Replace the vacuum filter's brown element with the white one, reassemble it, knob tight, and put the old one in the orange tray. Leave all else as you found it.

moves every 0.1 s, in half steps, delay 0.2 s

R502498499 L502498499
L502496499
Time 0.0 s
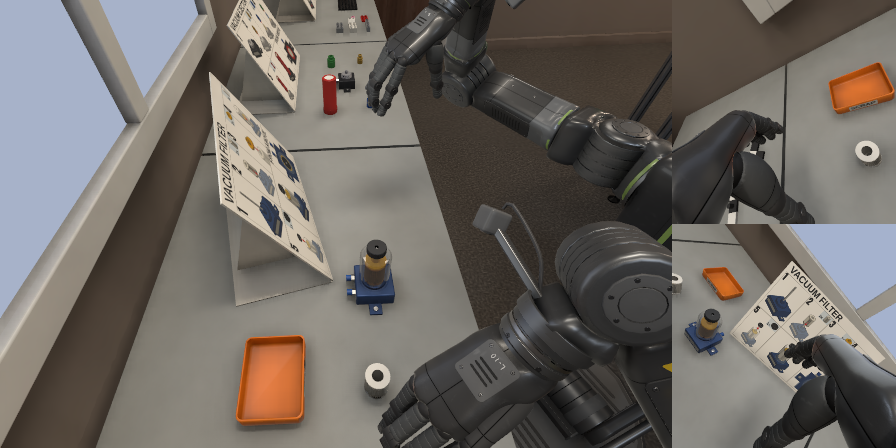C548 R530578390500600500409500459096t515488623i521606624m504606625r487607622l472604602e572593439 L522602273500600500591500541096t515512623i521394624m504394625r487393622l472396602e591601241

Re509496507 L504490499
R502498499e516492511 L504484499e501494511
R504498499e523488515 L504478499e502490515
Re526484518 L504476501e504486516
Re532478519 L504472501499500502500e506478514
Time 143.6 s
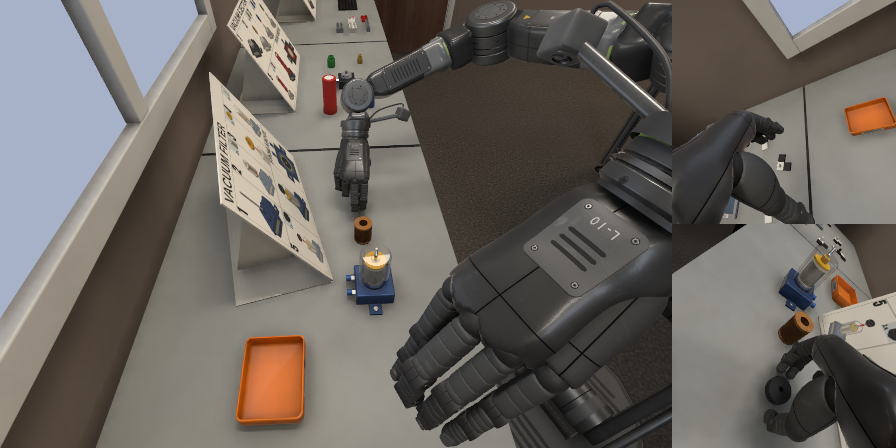C548 R510644398500600500489500401046t515516624i524577625m506578625r490540566l478539560e579571440 L522562273500600500591500541096t515512623i521394624m504394625r487393622l472396602e598565255

hold
R503496497m500499500
R501496496t500506500i500497500m500496499r500500499l500500499
Rt500502500i500498500m500498500r500500499l501500500
Rt500504500i500495500m500495500r499500500
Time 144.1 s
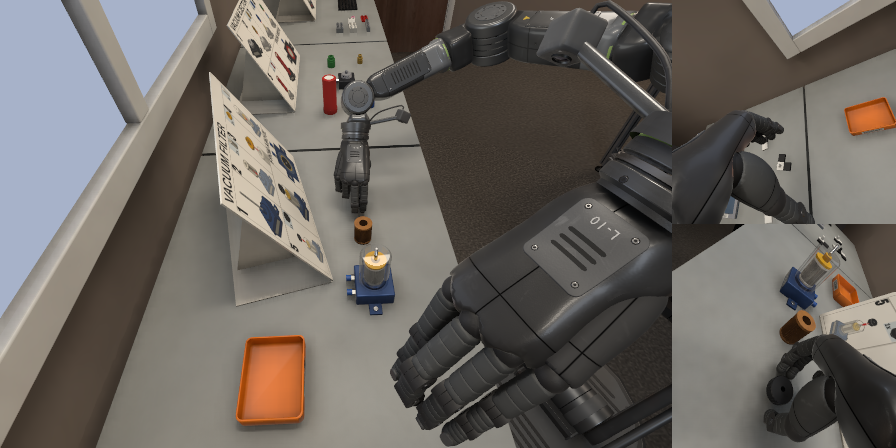C548 R510645398500600500489500401044t515517624i524577625m506576625r490540566l478539560e579571440 L522562273500600500591500541096t515512623i521394624m504394625r487393622l472396602e598565255

Rt500503500i500495500m500496500r500500501
R503498497i500495500m500495500
Rt500503500i500495500m500495500
Rt500503500i500495500m500495500
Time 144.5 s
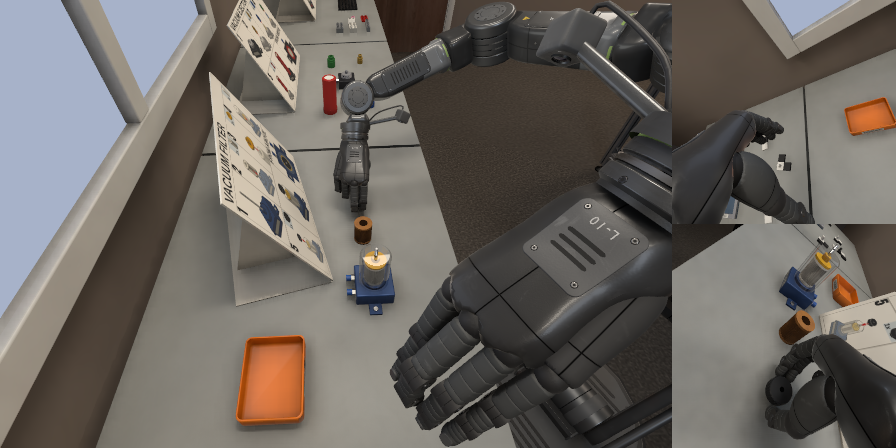C548 R510645397500600500489500401034t515522624i524571625m506571625r490540566l479539560e579571440 L522562273500600500591500541096t515512623i521394624m504394625r487393622l472396602e598565255

Rt500503500i500495500m500495500
Rt500499500i500498500m500495500
Rt500505499i500498499m500498499r500500499
Rt501517496i499493498m500494497r500500497l500500498
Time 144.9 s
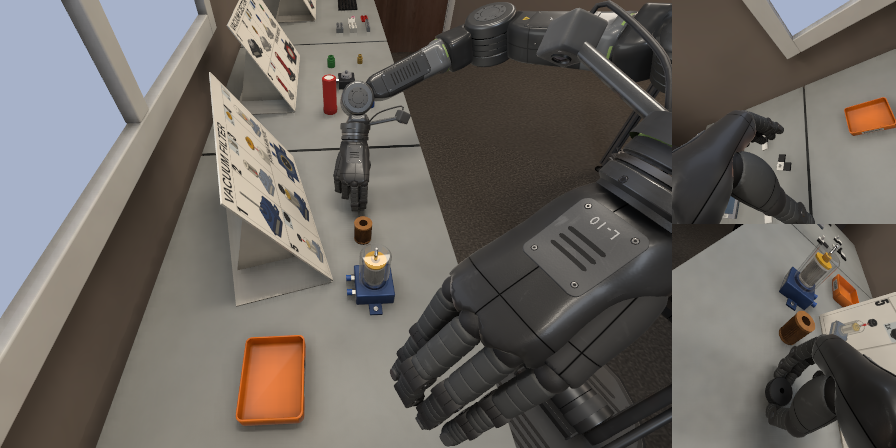C548 R510645397500600500489500401029t515522624i524567626m506566626r490540567l479539560e579571440 L522562273500600500591500541096t515512623i521394624m504394625r487393622l472396602e598565255

Rt502527492i498489496m500490495l500500497
Rt502528491i498487496m499488495r500500497
Ri498486496m499487495r500500497l501500497
Rr500500497
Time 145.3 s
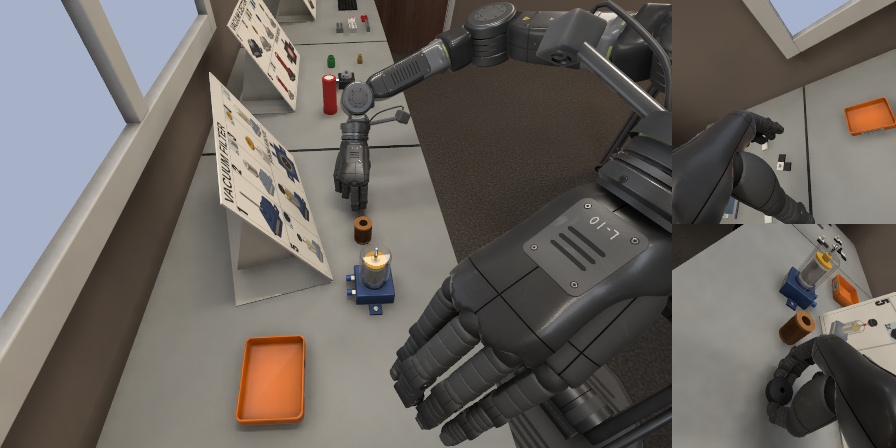C548 R510645397500600500489500401026t515525624i524566625m506566625r490540563l479539557e579571440 L522562273500600500591500541096t515512623i521394624m504394625r487393622l472396602e598565255

Rr500500497l501501498
Rr500500497l500500498
R502494501500498500500
R502482499500490500500r500501497l500500498
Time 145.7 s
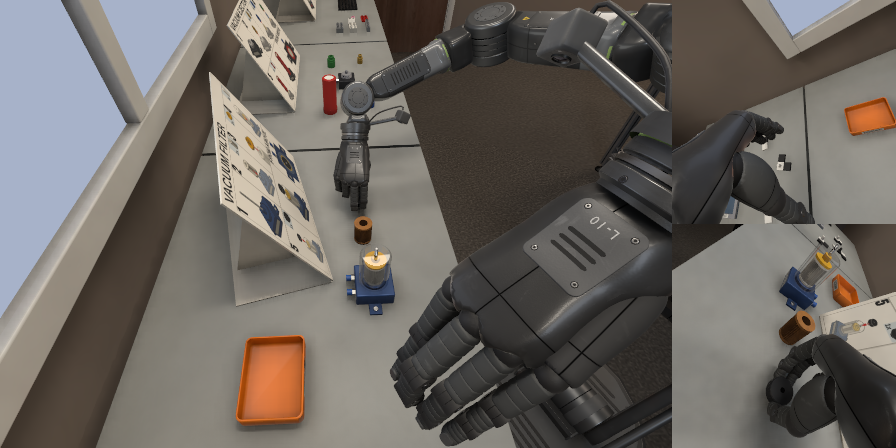C548 R510645397500600500490500401025t515525624i524566625m505565625r490540559l479540554e579571440 L522562273500600500591500541096t515512623i521394624m504394625r487393622l472396602e598565255

R502470499500482500500
R503462497500476500500
R501462496500476500500r499501499l500501499
R501462496500474500500
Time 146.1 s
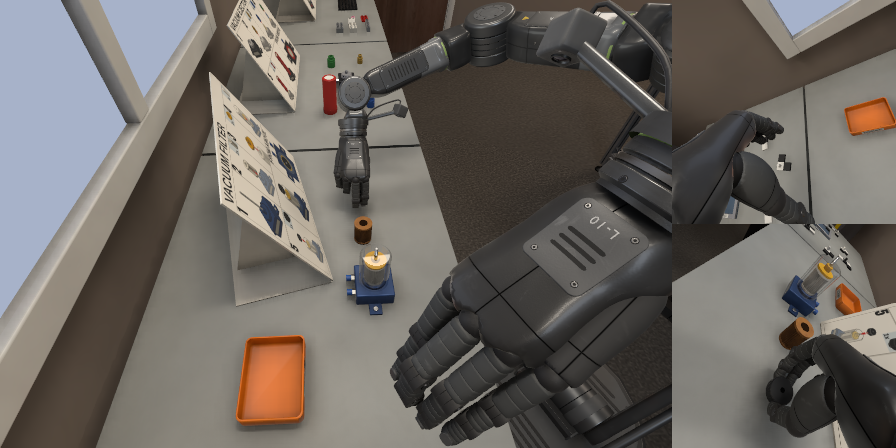C548 R510640397500600500501500400025t515525624i524566625m505565625r490541557l479540552e578571439 L522562273500600500591500541096t515512623i521394624m504394625r487393622l472396602e598565255

R502460494500472500500
R504456487502470501500r500502499l500501499
R504450476502470501500
R505444460500468500500
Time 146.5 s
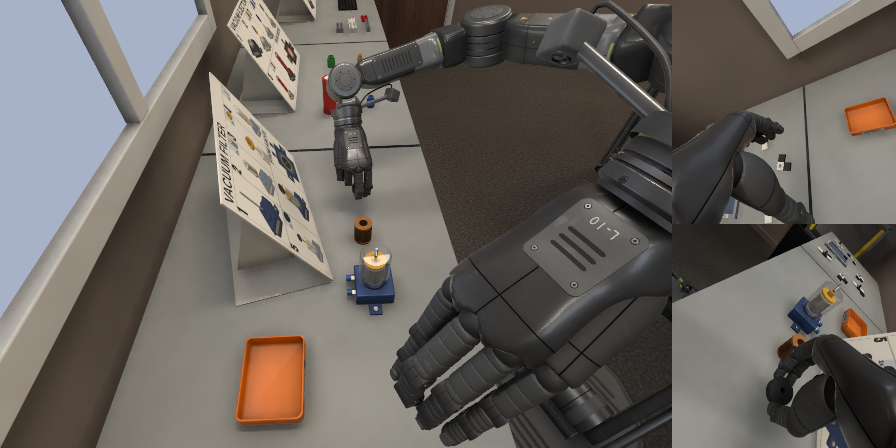C548 R510631396500600500523500403025t515525624i524566625m505565625r490542556l478541551e574570436 L522562273500600500591500541096t515512623i521394624m504394625r487393622l472396602e598565255

R505440445500466500500
R506440433500464500500e465486461
R508440425500464500500
R511446422500464500500
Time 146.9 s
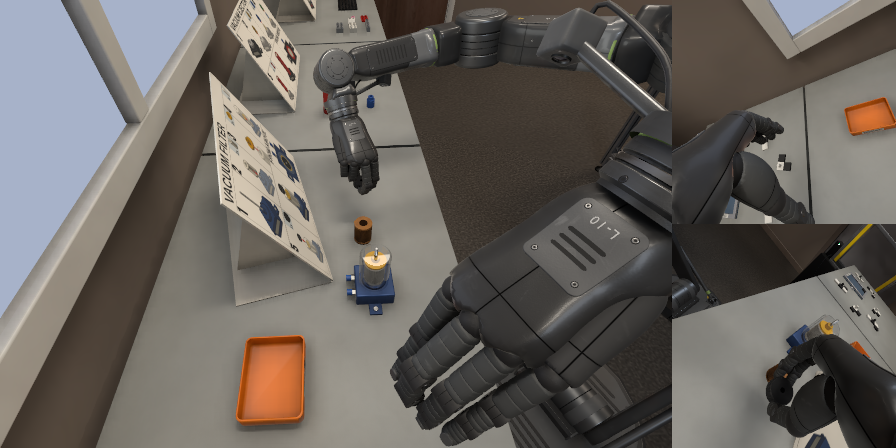C548 R510621386499600500544500410025t515525624i524566625m505565625r490543556l478541551e569568430 L522562273500600500591500541096t515512623i521394624m504394625r487393622l472396602e598565255

R511454422501464498500
R508462425500466500500
R508472427500468500500
R509484430500466500500
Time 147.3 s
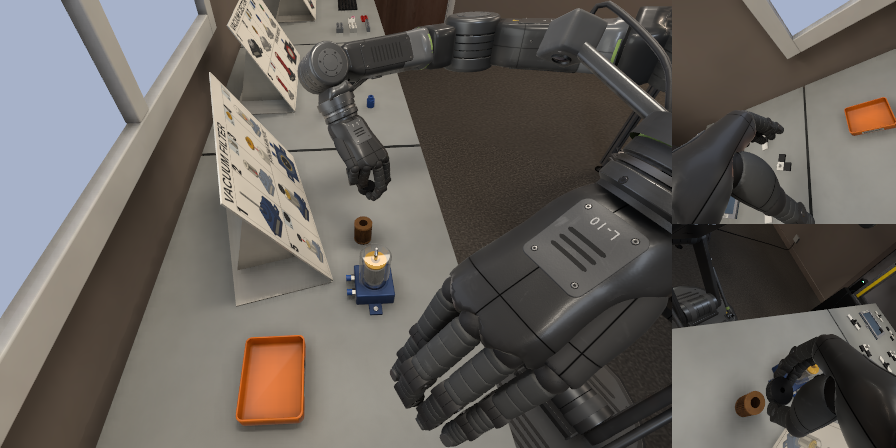C548 R512610368500600500568500427025t515525624i524566625m505565625r490543556l478541551e561567419 L522562273500600500591500541096t515512623i521394624m504394625r487393622l472396602e598565255

R508492427500466500500
R506498427502466501500
R504498424502466501500e469490417
R505496429500468500500
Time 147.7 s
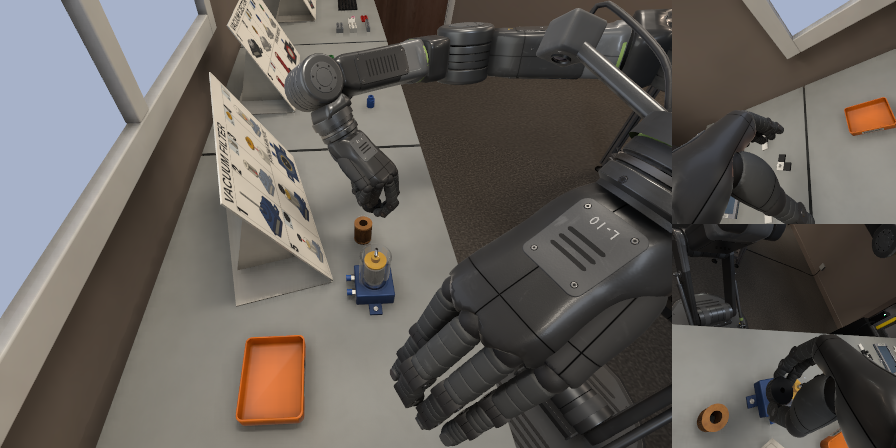C548 R513609353500600500584500446025t515525624i524566625m505565625r490543556l478541551e555567405 L522562273500600500591500541096t515512623i521394624m504394625r487393622l472396602e598565255

R507496438500472500500
R506498454500478500500
R505498468499486502500
R505500483499492502500
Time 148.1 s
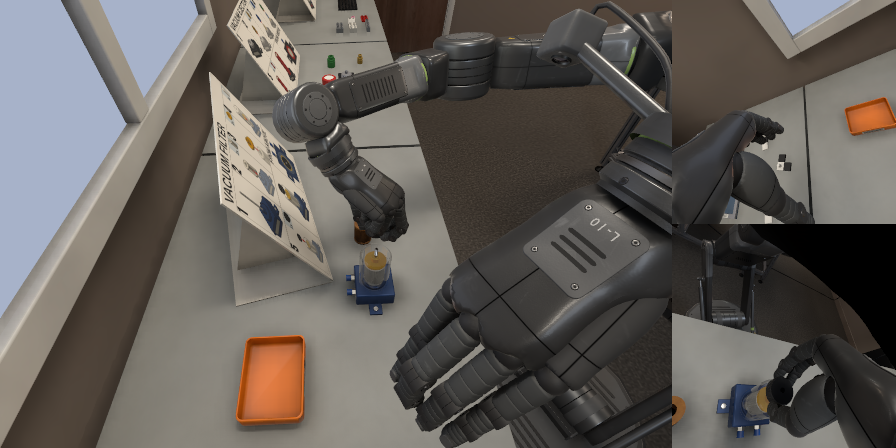C548 R513609341500600500593500462025t515525624i524566625m505565625r490543556l478541551e551565391 L522562273500600500591500541096t515512623i521394624m504394625r487393622l472396602e598565255

R504504495
R502510499500500500500
R502514499
hold
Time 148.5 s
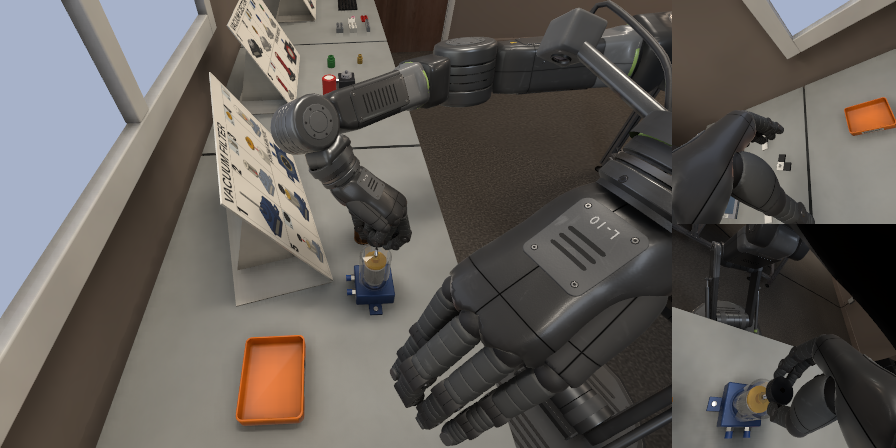C548 R513611340500600500593500464025t515525624i524566625m505565625r490543556l478541551e551566388 L522562273500600500591500541096t515512623i521394624m504394625r487393622l472396602e598564255

hold
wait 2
R504498499
hold
R504500499
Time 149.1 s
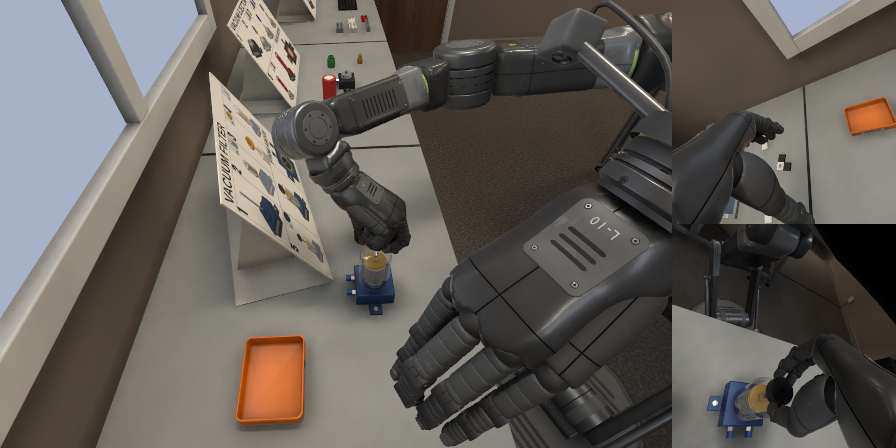C548 R513612340500600500593500464025t515525624i524566625m505565625r490543556l478541551e551566388 L522562273500600500591500541096t515512623i521394624m504394625r487393622l472396602e598564255

R504500499
R505502497
R505502497
R505502497
R504502499
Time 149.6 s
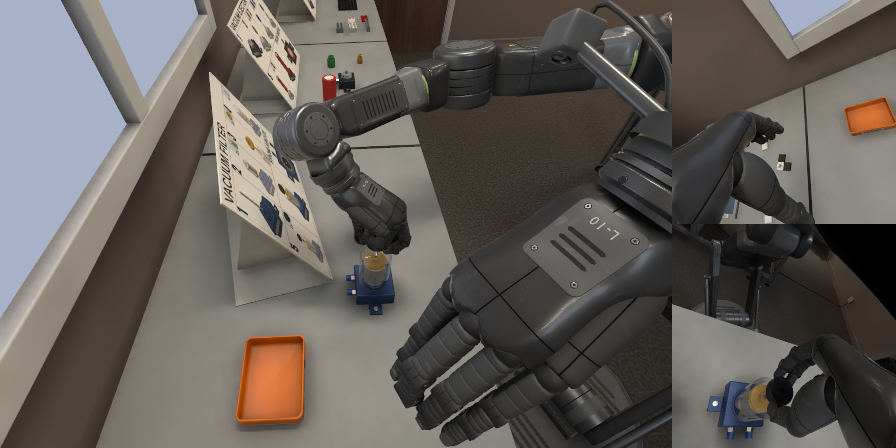C548 R513613340500600500593500464025t515525624i524566625m505565625r490543556l478541551e551567388 L522562273500600500591500541096t515512623i521394624m504394625r487393622l472396602e598565255

R502504499
R502504499
R502502499
hold
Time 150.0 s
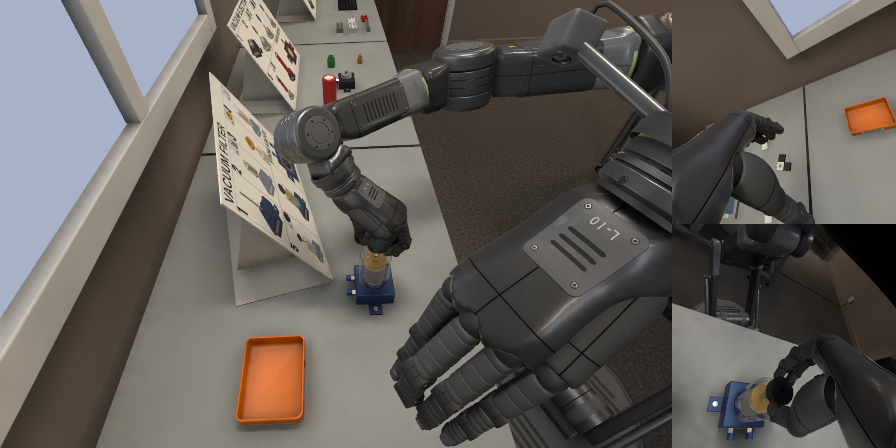C548 R513614339500600500593500464025t515525624i524566625m505565625r490543556l478541551e551567388 L522562273500600500591500541096t515512623i521394624m504394625r487393622l472396602e598565255

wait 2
R502500499
R502502499
R504504499
R504504501
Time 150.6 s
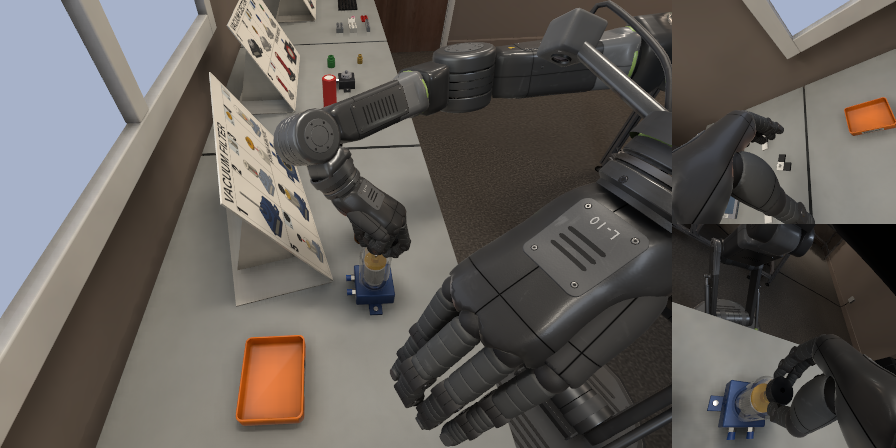C548 R513615339500600500593500464025t515525624i524566625m505565625r490543556l478541551e551568388 L522562273500600500591500541096t515512623i521394624m504394625r487393622l472396602e598565255

R504504501
R504504499
R504502499
hold
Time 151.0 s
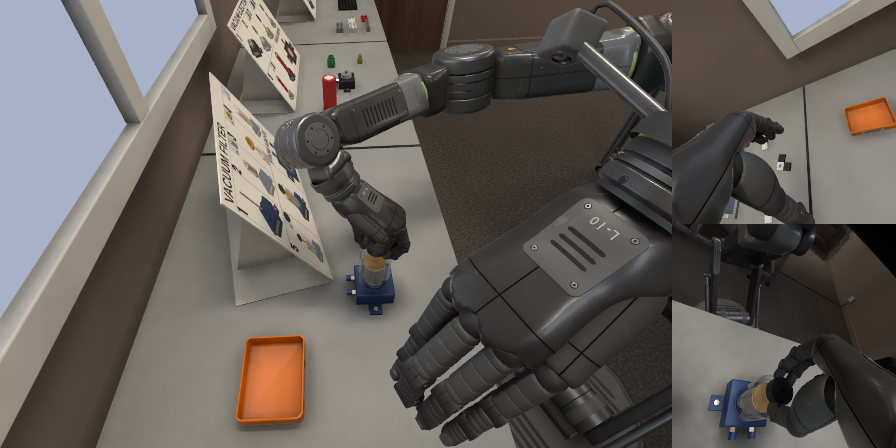C548 R513616339500600500593500464025t515525624i524566625m505565625r490543556l478541551e551568388 L522562273500600500591500541096t515512623i521394624m504394625r487393622l472396602e598564255

hold
R502500501500528500500
R501500502500558500500
R501500502500572500500t504527491i498485495e517508573
R501502502500572500500
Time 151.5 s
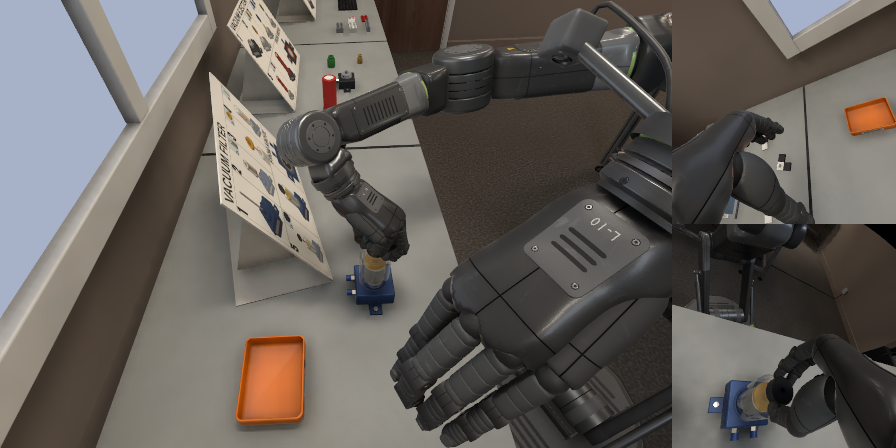C548 R513616339500600500581500441025t514526624i524566625m505565625r490543556l478541551e552570394 L522562273500600500591500541096t515512623i521394624m504394625r487393622l472396602e598565255

R502502501500574500500
R504500501500574500500
R504500501500574500500
R504502501500574500500
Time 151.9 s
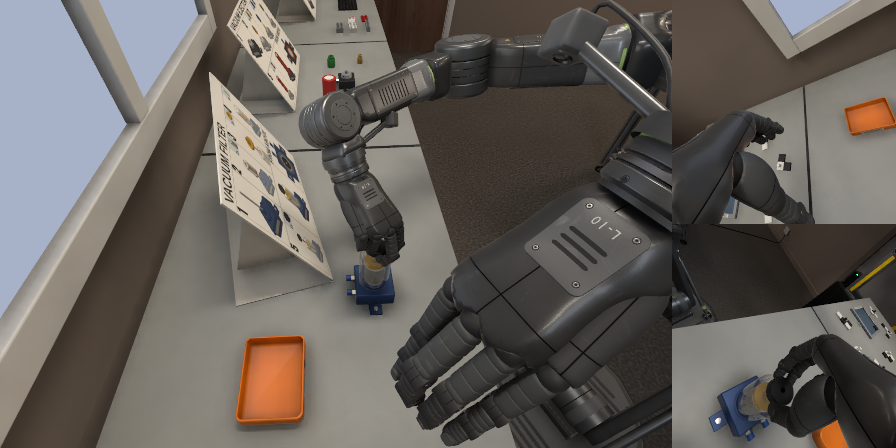C548 R513616339500600500547500412025t514525624i524565625m505565625r490543556l478541551e557571409 L522562273500600500591500541096t515512623i521394624m504394625r487393622l472396602e598564255

R504500501500572500500e531492560
R504500501500572500500
R504500501500574500500
R506502502500572500500
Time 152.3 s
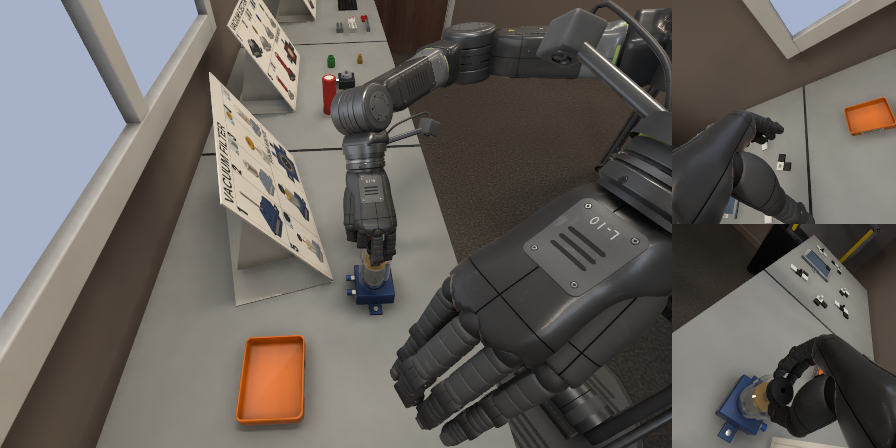C548 R513616339500600500496500400025t514525624i524565625m505565625r490543556l478541551e563570421 L522562273500600500591500541096t515512623i521394624m504394625r487393622l472396602e598565255

R506500502499574502500
R506500500500572500500
R506500500500574500500
R506500500500574500500e497494497
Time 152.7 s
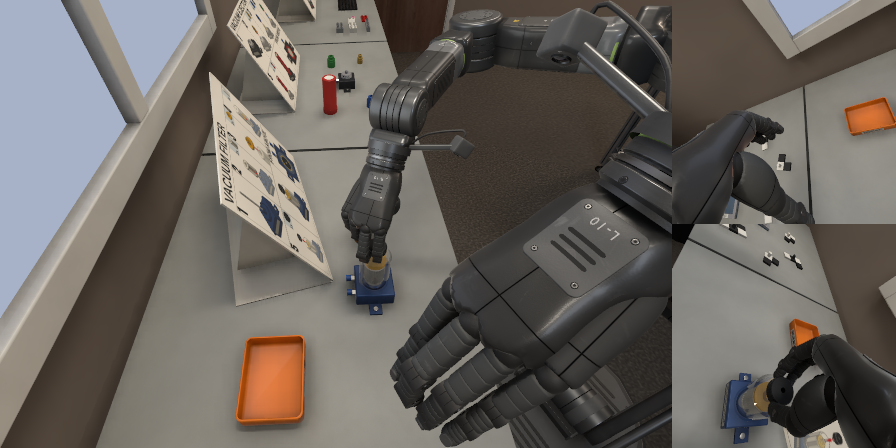C548 R513616339500600500447500415025t514526624i524565625m505566625r490543556l478541551e566568427 L522562273500600500591500541096t515512623i521394624m504394625r487393622l472396602e598564255

R506500500500572500500
R506500500500574500500t506526491i497485495
R507500498500574500500
R507500498500572500500
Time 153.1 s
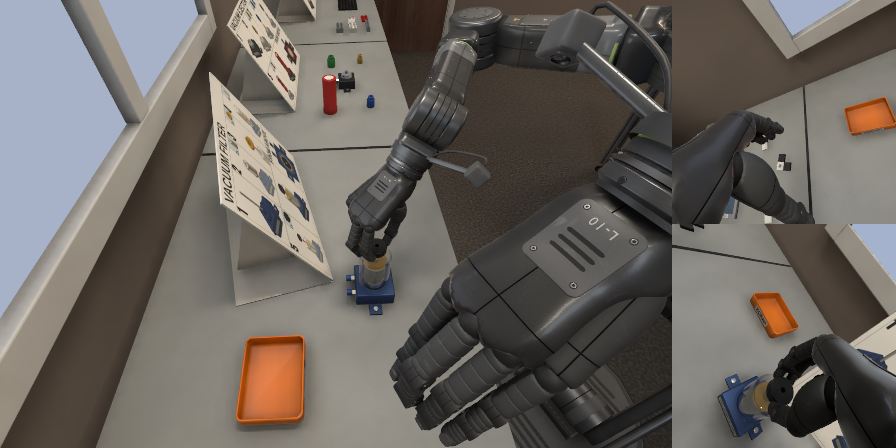C548 R513616339500600499409499460025t515526624i524566625m505566625r490543556l478541551e565568425 L522562273500600500591500541096t515512623i521394624m504394625r487393622l472396602e598565255

R507500498500572500500
R505500497502574499500
R505500497502574499500e470508436
R505500497500568500500
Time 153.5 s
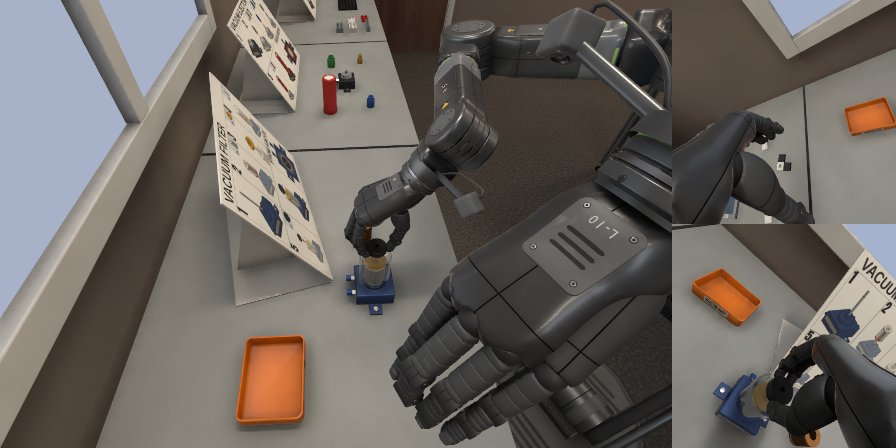C548 R513616339500600499400500504025t516526624i523566625m505565625r490543556l478541551e560571415 L522562273500600500591500541096t515512623i521394624m504394625r487393622l472396602e598565255

R505500497500544500500t502526492
hold
hold
hold
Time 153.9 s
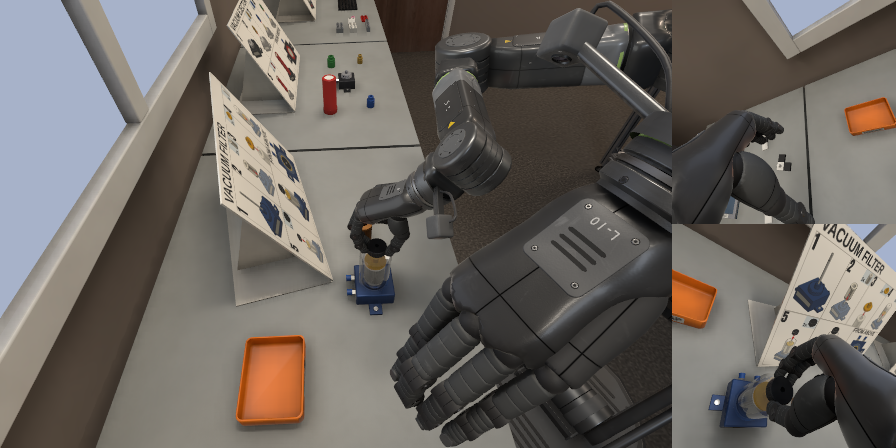C548 R513616339499600499407500536025t516526624i523566625m505565625r490543556l478541551e557572407 L522562273500600500591500541096t515512623i521394624m504394625r487393622l472396602e598564255

Rt501513497i499492498m501493498
Rt500500499i500499500m500499500
Rt500499500i500501500m500501500
Rt500499500i500502500m499501500
Rt500499500i500502500m500502500
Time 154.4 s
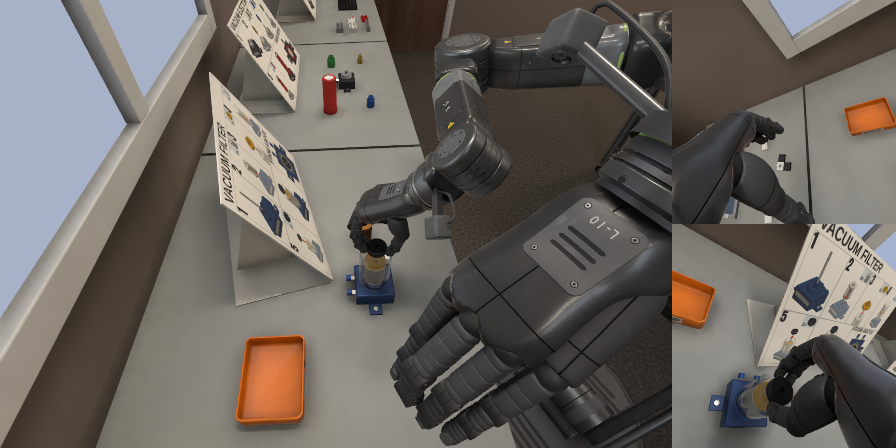C548 R513616339500600500407500536029t515524624i523568625m505567625r490543556l478541551e556572407 L522562273500600500591500541096t515512623i521394624m504394625r487393622l472396602e598564255

Rt500498500i500502500m500502500
Rt500493500i500508500m501509500r500498503l500499503
Rm501510500r500497504
Ri500505500m501507500r500500505l501498506
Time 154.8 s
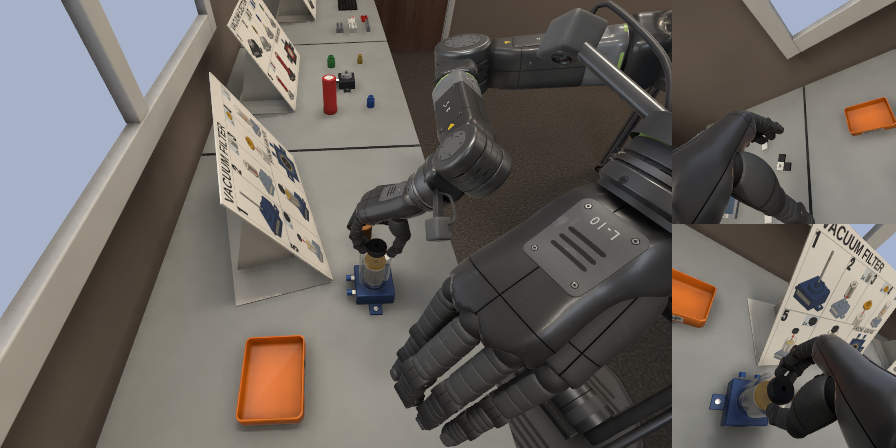C548 R513617339500600500407500535035t515521624i523572625m505571625r490542557l478541551e556572407 L522562273500600500591500541096t515512623i521394624m504394625r487393622l472396602e598564255

Ri500501500m500501500r500499503
R502496499500480500500r500500502l500500503
R502496499500444500500r500500502l500500502
R504496501500416500500r500500502
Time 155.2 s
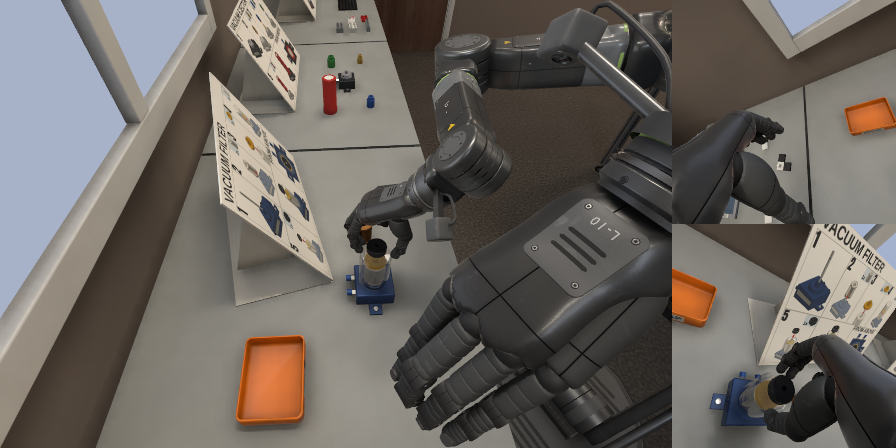C548 R513617339500600500405500531045t515517624i523577625m506577626r490541562l478539557e557572408 L522562273500600500591500541096t515512623i521394624m504394625r487393622l472396602e598564255

R504496501500404500500r500500502
R504498501499402502500r500500502l501500501e534476565
R504498501499402502500r500500502
R504496501498406499500
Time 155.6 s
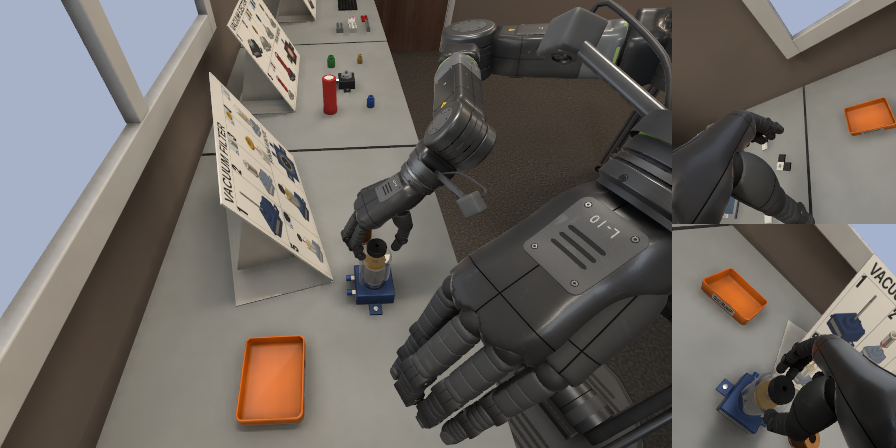C548 R514617339500600501409500459045t515517624i523577625m506577625r490541564l479539559e563569422 L522562273500600500591500541096t515512623i521394624m504394625r487393622l472396602e598564255

R502496499498412499500r500499501
R500494500498414501500e504490507
R500494500498416501500
R500494500498416499500
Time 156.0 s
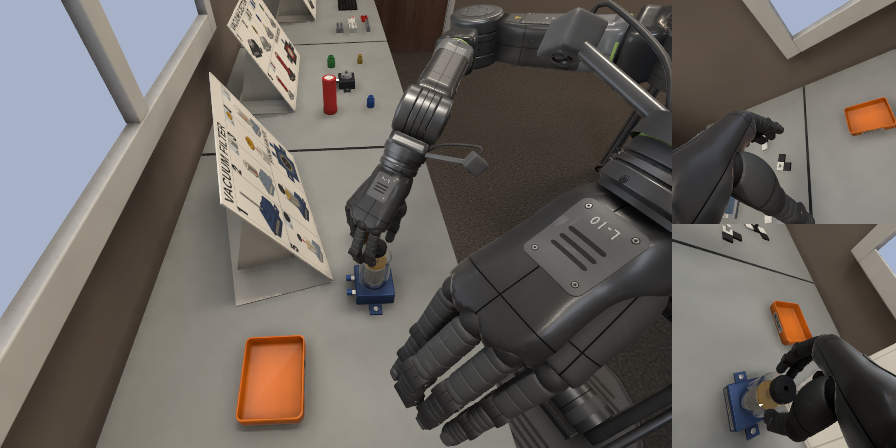C548 R514617340500600501452500412045t515517624i523577625m506577625r490540566l479539559e566566427 L522562273500600500591500541096t515512623i521394624m504394625r487393622l472396602e598564255

R501496498500412500500
R501496498500406500500
R501498498500404500500
R502498499500402500500
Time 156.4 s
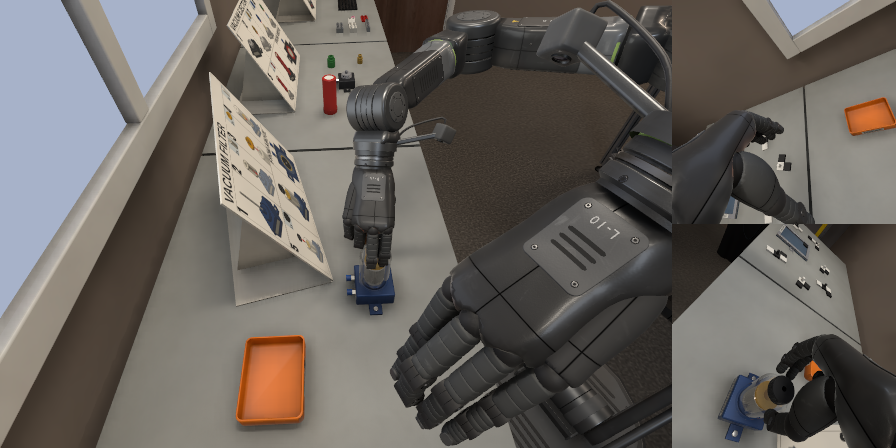C548 R514616340500600500514500401045t515517624i523577625m506577625r490540566l479539559e562568420 L522562273500600500591500541096t515512623i521394624m504394625r487393622l472396602e598565255

R502496499500402500500e462496411
R502496499500404500500e461480402
R502496499502404501500
R502496501501408502500
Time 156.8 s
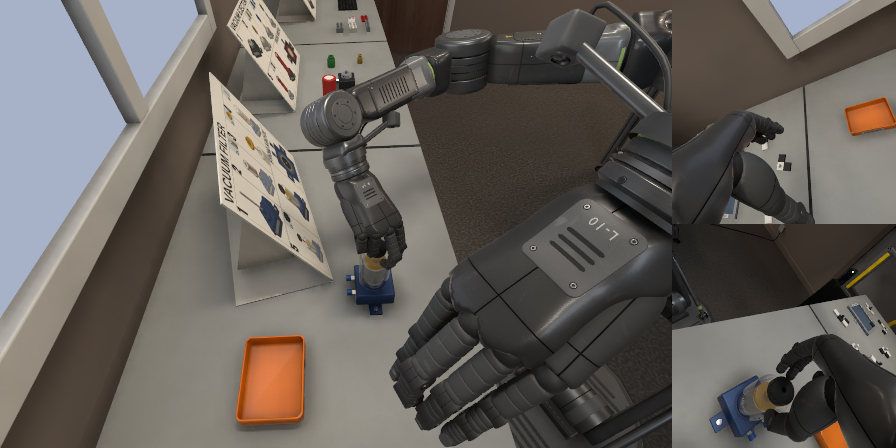C548 R513616340500600499569499427045t515517624i523577625m506577625r490540566l479539559e554568402 L522562273500600500591500541096t515512623i521394624m504394625r487393622l472396602e598565255

R502496501502438501500
R502496501504476501500
hold
Rt500502501i500498500m500497500
